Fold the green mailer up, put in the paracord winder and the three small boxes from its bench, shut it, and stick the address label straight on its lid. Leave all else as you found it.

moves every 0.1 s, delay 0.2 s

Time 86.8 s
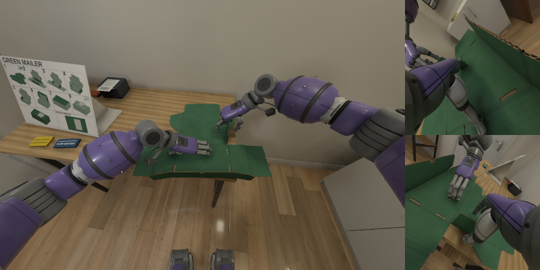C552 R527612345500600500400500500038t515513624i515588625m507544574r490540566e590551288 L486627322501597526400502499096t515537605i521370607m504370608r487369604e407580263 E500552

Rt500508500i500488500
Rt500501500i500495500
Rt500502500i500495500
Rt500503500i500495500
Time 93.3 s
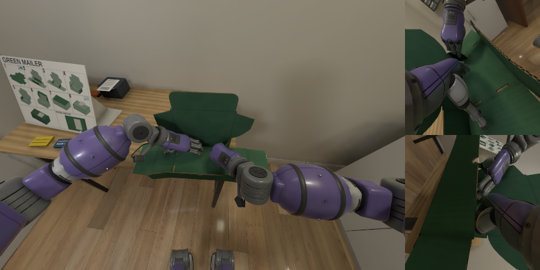C552 R521616319526570567412489546000t511545622i516556627m507545563r490543556e602572262 L479620320501597522400501500096t515524616i521384618m504384620r488384616e402576262 E500552

L483492494492487499500t500495504i500511504m500511502r500512502
L483492494492487499500t500493505i500510502m500510501r500512500
L483493494492486498500t500492504i500510500m500512500r500512500
L483493494492486498500t500489503i500510499m500512500r500511500
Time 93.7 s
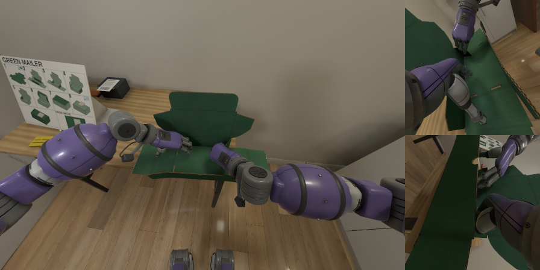C552 R520616319526570567412489546000t511545622i516556627m507545563r490543556e602572262 L472616317499599511402501482096t515518620i521400626m504400625r488400622e397572259 E500552

L483493495492487498500t500488502i500510500m500512500r500512500
L482496498492488497500t500489501i500511500m500505500r500505500
L480500502492488496500t500488500i500505500m500505500r500505500
L479502505493487496500t500488500i500504500m500504500
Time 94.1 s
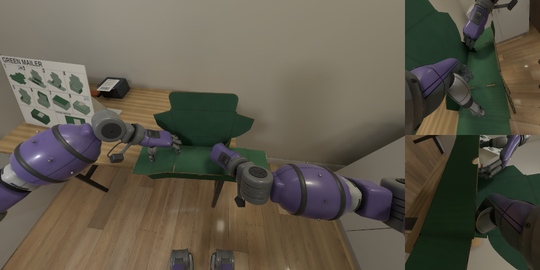C552 R520616319526570567412489546000t511545622i516556627m507545563r490543556e602572262 L465613313501600500407501463075t515504624i521413626m504415625r488416622e392568254 E500552

L479501505493487496500t500488500
L480501504493488495500t501485500i500511499m500505499
L479502504493488495500t500499500i500501500m499500500
L480502504493487495500t500496500i500501500m500501500
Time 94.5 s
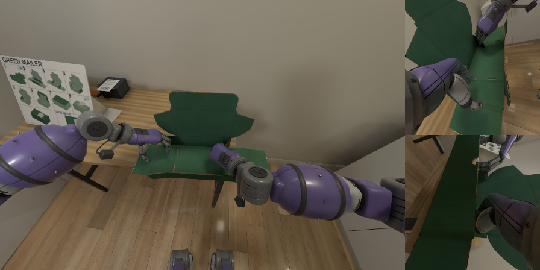C552 R520616319526570567412489546000t511545622i516556627m507545563r490543556e602572262 L457612314508599491415502447055t515489625i521419626m504419625r488419622e388565250 E500552

L480502504493487496500t499503500i500495501m500498501
L480502504493488496500i500497500m500499500
L480502505493488495500t500502500
L486502508494488495500
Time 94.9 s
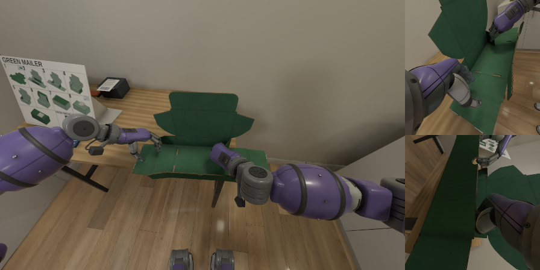C552 R520616319526570567412489546000t511546622i516556627m507545563r490543556e602572262 L449613315517597483427501432051t515486625i521420626m504420626r488419622e385562245 E500552

L491502511496488496500
L495502513497488496500
L495502513497488496500
L495503513497488495500
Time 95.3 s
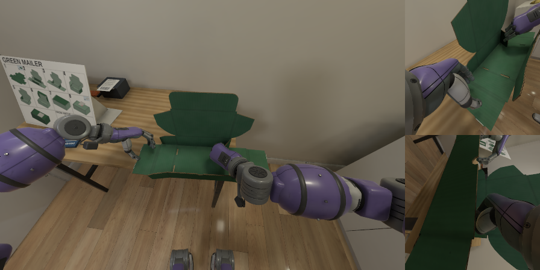C552 R520616319526570567412489546000t511545622i516556627m507545563r490543556e602572262 L444613318527594480439500421053t515487625i521419625m504419625r488419622e383561244 E500552

L496503513497488495500
L500503514497488495500
L506502515498488496500
L509503516498488496500
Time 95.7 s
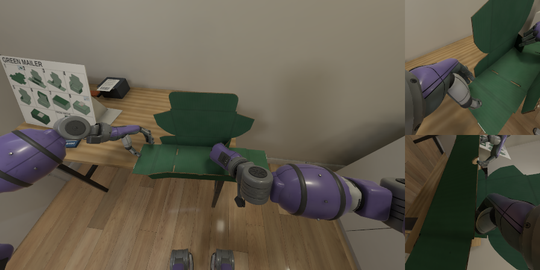C552 R520616319526570567412489546000t511545622i516556627m507545563r490543556e602572262 L442614323537591481454500411053t515487625i521419625m504419625r488419622e384562244 E500552

L511502516498488496500
L521502509499492497500
L530502501
L524502498
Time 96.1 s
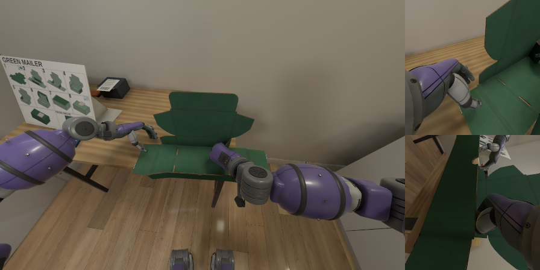C552 R520616319526570567412489546000t511545622i516556627m507545563r490543556e602572262 L446614329545588485470500405053t515487625i521419625m504419625r488419622e387565246 E500552

hold
hold
hold
hold
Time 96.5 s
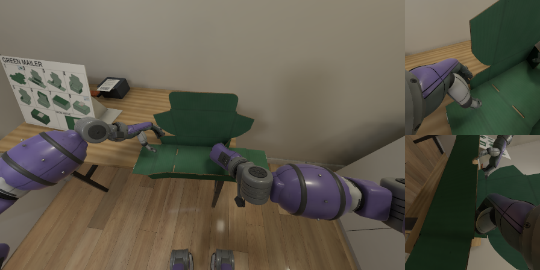C552 R520616319526570567412489546000t511546622i516556627m507545563r490543556e602572262 L454615329545588486470500404053t515487625i521419625m504419625r488419622e389569247 E500552

L500501501
L500502501
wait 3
L500501491500500502500
L501501481501500504500
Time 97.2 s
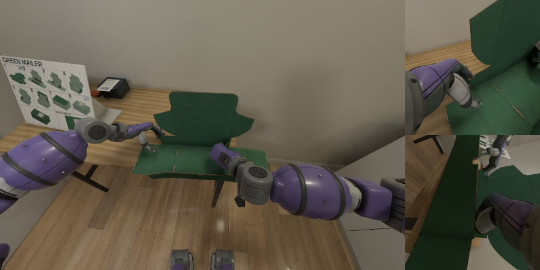C552 R520616319526570567412489546000t511546622i516556627m507545563r490543556e602572262 L454615329545588486470500405053t515487625i521419625m504419625r488419622e389569247 E500552

L502500480502502506500e490488490
L504500485502505506500
L505500489502506507500i500503500
L506500489502507507500
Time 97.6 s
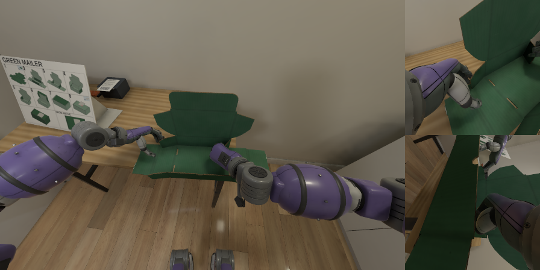C552 R521616319526570567412489546000t511546622i516556627m507545563r490543556e602572262 L454615323541590487470501405054t515487625i521417625m504419625r488419622e386566244 E500552

L508500489504508507500
L508501491506508507500i500503500
L509501492507508507500i500503500
L509501493507508507500i500503500
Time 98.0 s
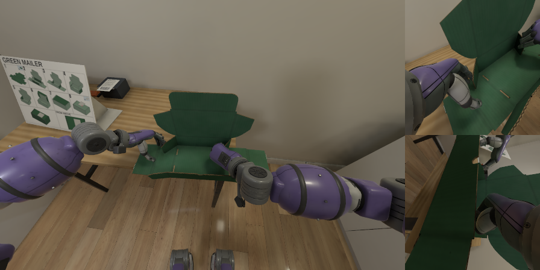C552 R520616319526570567412489546000t511546622i516556627m507545563r490543556e602572262 L456615318530595488460501408054t515487625i521418625m504419625r488419622e385564244 E500552

L510501493507507506500
L512501493508506506500i501502500
R501510501 L513502494508505506500
L515502494507505506500i502496500
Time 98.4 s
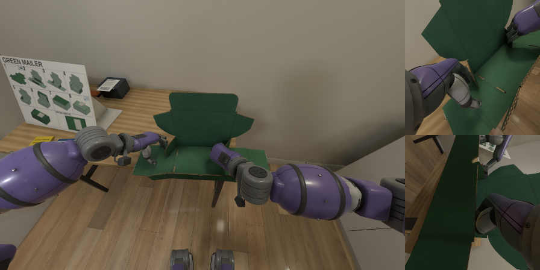C552 R521616319526570567412489546000t511546622i516556627m507545563r490543556e602572262 L459615315519598496451506413052t515487625i520422625m504419625r488419622e386565243 E500552

L517503495507502504500i503495500
L518503496507498502500i503494500
L518503497507496501500i503494500
L520502498507496500500i503493500
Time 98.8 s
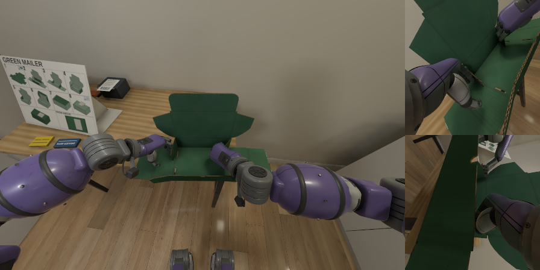C552 R521616319526570567412489546000t511545622i516556627m507545563r490543556e602572262 L464616313512599506446512417051t515487625i520423625m504419625r488419622e388569242 E500552

L521502500506493500500i504492500
L519502502505490499500i503494500
L518502504505489499500
R500510499 L517502505505489498500
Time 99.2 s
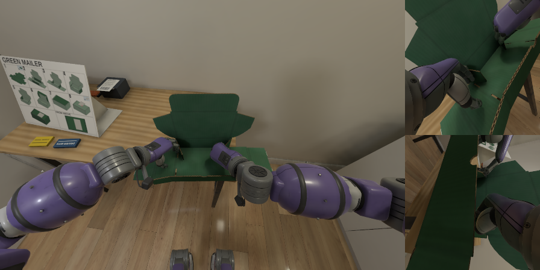C552 R521616319527570567412489546000t511545622i516556627m507545563r490543556e602572262 L470616313510598517453520414053t515487625i522420625m504419625r488419622e393578239 E500552

L515501506504489499500i499500501
L512501507503489499500i498503501
L511502508503489499500i498504500m501498500
L511502508503489499500
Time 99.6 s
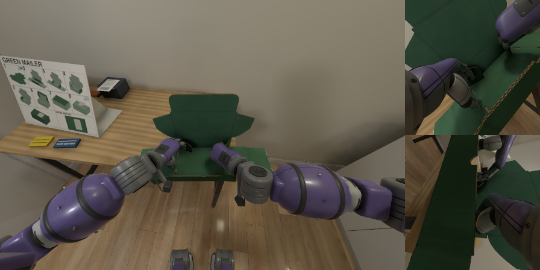C552 R521616319527570567412489546000t511545622i516556627m507545563r490543556e602572262 L476617314509596525468527409054t515487625i523415625m504421625r488419622e404588236 E500552

L512501510503488500500m501497501
L511501512503489500500
L508501510502493500500m500496501
Lm500496500
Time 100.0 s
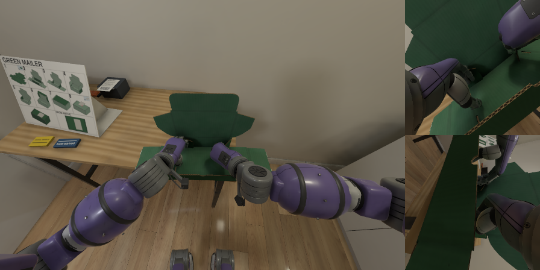C552 R521616319527570567412489546000t511546621i516557627m507545563r490543556e602572262 L481617317506595531484531406052t515487625i521419625m504421625r488419622e415596235 E500552

Lm500496500
Lm500495500
hold
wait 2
Lm501495500
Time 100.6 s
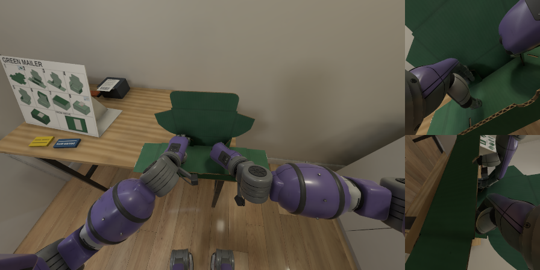C552 R521616319527570567412489546000t511546621i516557627m507545563r490543556e602572262 L483617319504594533490533406053t515487625i521419625m504420626r488419622e420599235 E500552

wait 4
Lm500495499
hold
Lm500495500
hold
hold
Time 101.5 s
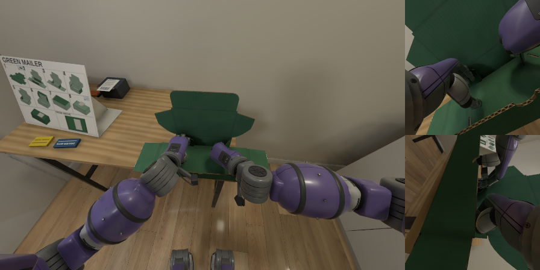C552 R521616319527570567412489547000t511546621i516557627m507545563r490543556e602572262 L483617319504594533490533406053t515487625i521419625m504419624r488419622e420599235 E500552

hold
hold
Lm500497501
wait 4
L495501500499506500500m500498500
L490503497498512500500e468483504
L486502496497514501500
L487501495496513501500
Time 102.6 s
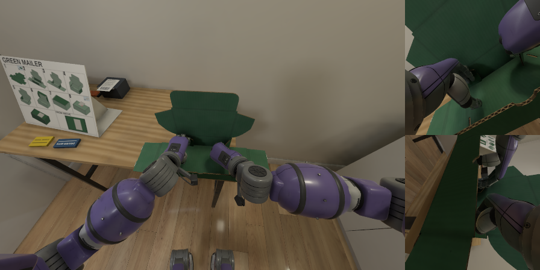C552 R521616319527570567412489546000t511546621i516557627m507545563r490543556e602572262 L482617319505595532487533406054t515487625i521419625m504418626r488419622e419598235 E500552

L489499495496512501500
L489499496496511501500m500501500
L488499497496510501500
L487499498495510502500
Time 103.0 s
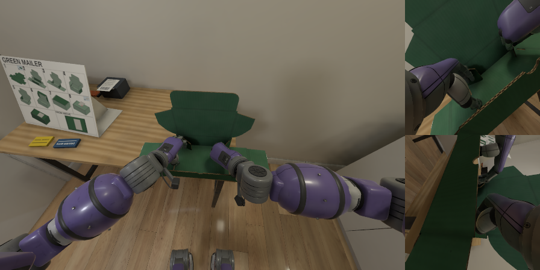C552 R521616319527570567412489546000t511546621i516557627m507545563r490543556e602572262 L477618317509596527469528409054t515487625i521419625m504417626r488419622e405589237 E500552

L486499498495510502500m500501500
L485499499494510502500
L482500500492510500500
L479499503489509497500
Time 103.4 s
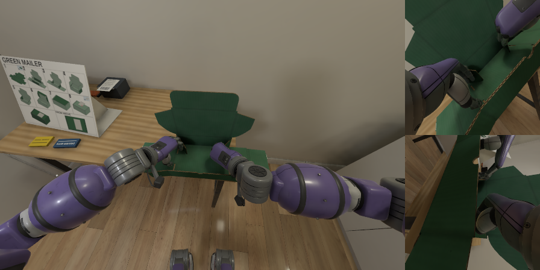C552 R521616319527570567412489546000t511546621i516557627m507545563r490543556e602572262 L472617315510598520456522413053t515487625i521419625m504418626r488419622e396581240 E500552

L478499505487504494500
L480497505487499492500
L481496500490498494500
L480495494493499498500
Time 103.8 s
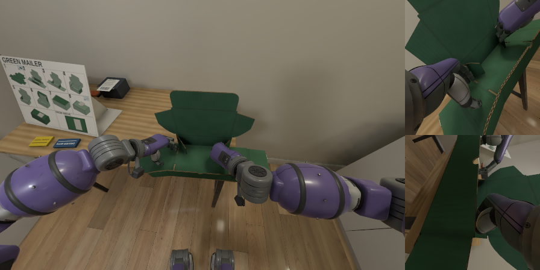C552 R521616319527570567412489546000t511546621i516557627m507545563r490543556e602572262 L464617315514599504447511416053t515487625i521419625m504419626r488419622e388569243 E500552

L480494491495499500500
L480495489495499500500
L481495484493499499500
L480495478492499499500
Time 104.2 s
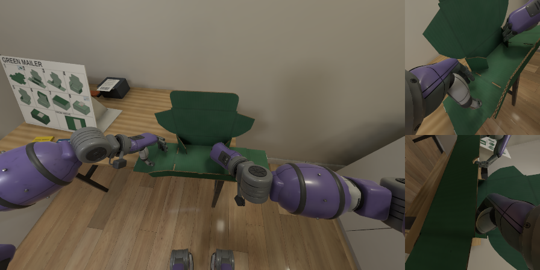C552 R521616319527570567412489546000t511546621i516557627m507545563r490543556e602572262 L456615313519598494449504414053t515487625i521419625m504419626r488419622e383561242 E500552

L480496474492499499500
L480496473493500499500
L484497474493500499500
L490499476493500499500
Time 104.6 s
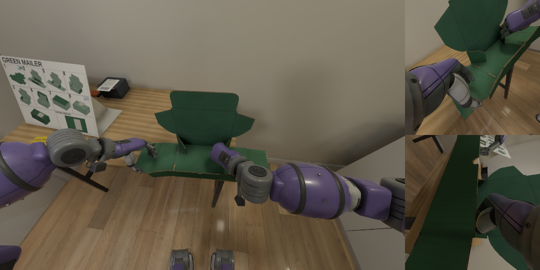C552 R521616319527570567412489546000t511546621i516557627m507545563r490543556e602572262 L448612304520597485450497413053t515487625i521419625m504419626r488419622e378549236 E500552

L492500476493500499500
L493500475494500499500
L499503472495500499500
L507506471496499499500
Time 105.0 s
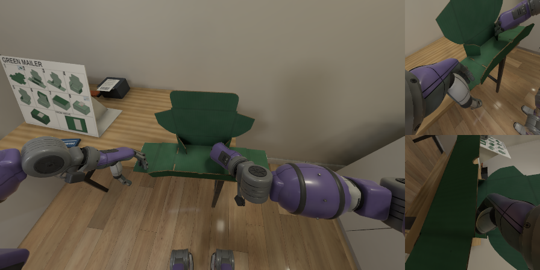C552 R521616319527570567412489546000t511546621i516557627m507545563r490543556e602572262 L443611293522595476450489414053t515487625i521419625m504419626r488419622e374536232 E500552

L516509478
L521509488
L516506496
hold
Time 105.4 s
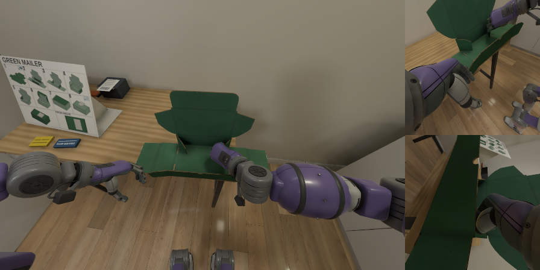C552 R521616319527570567412489546000t511546621i516557627m507545563r490543556e602572262 L445613282523593471451485414053t515487625i521419625m504419626r488419622e374530230 E500552

hold
L505502511501499500500
L508503521502498501500
L509502524503498501500m502497500
